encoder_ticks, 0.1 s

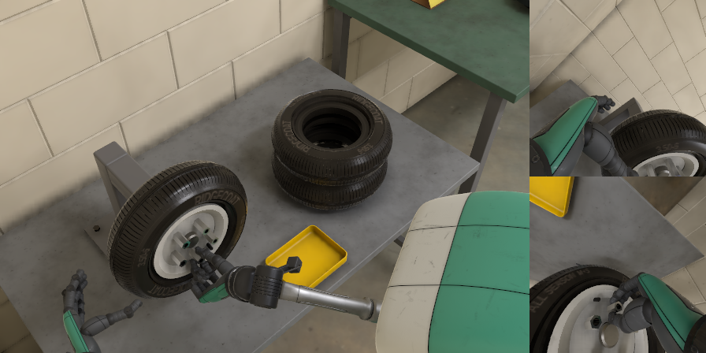R joints 22 4 -35 103 163 67 58, 585 -49 228, 99 -17 -1, 5 31 -95, 13, tips 15 32 125, 24 58 126, 6 61 126, -10 40 66, -21 39 59. L joints 29 13 -3 73 95 -44 10, 646 126 275, 19 -98 -1, -98 -19 1, 96, tips 15 21 118, 21 -115 119, 4 -115 120, -13 -116 117, -28 -113 96. Torso joints 268. Base. Camera 25 358 1208, 45 -50 -74, -77 -64 -4
2293,2095,1650,3215,3902,2808,2703,13,15,32,125,24,58,126,6,61,126,-10,40,66,-21,39,59,2376,2194,2016,2880,3133,1551,2160,96,15,21,118,21,-115,119,4,-115,120,-13,-116,117,-28,-113,96,268,0,0,2048

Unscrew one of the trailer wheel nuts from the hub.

2294,2096,1648,3215,3903,2806,2698,0,16,42,122,23,54,124,6,58,124,-10,40,65,-21,39,58,2375,2194,2016,2881,3133,1552,2160,96,15,20,118,21,-114,119,4,-115,120,-13,-115,117,-28,-112,97,268,0,0,2048
